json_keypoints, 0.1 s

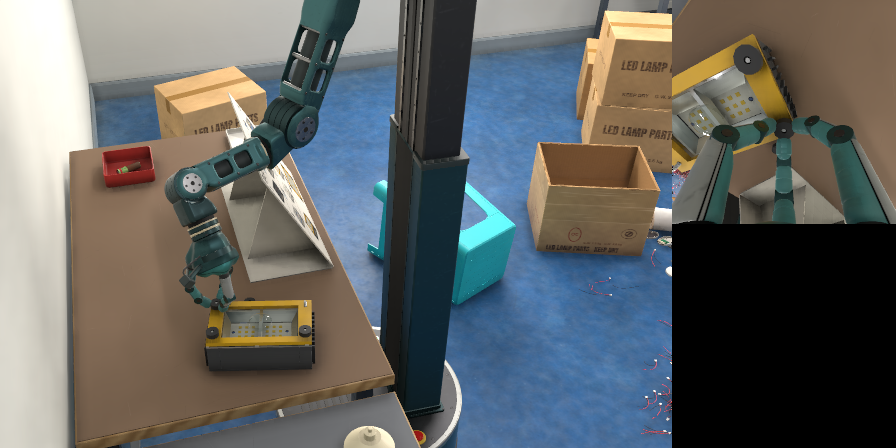R 403 260 95, -1 -1 -100, 41 -91 1, 18, tips 0 -19 153, 17 10 153, -11 7 150. Base. Camera 463 1443 1117, -20 -79 -58, -97 25 0
{"arm": {"points": [404.1, 260.9, 215.3, 395.4, 276.8, 95.1, 410.8, 242.3, 95.4], "thumb": [0.0, -19.0, 153.0], "index": [16.8, 9.7, 152.6], "middle": [-11.3, 6.5, 150.3]}, "base": [0.0, 0.0, 0.000]}

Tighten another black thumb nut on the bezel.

{"arm": {"points": [404.6, 262.9, 215.2, 404.3, 273.9, 95.2, 403.9, 250.8, 95.3], "thumb": [-1.0, -3.9, 145.7], "index": [-7.2, 0.7, 139.6], "middle": [7.5, -1.8, 139.0]}, "base": [-0.1, 0.0, 0.001]}
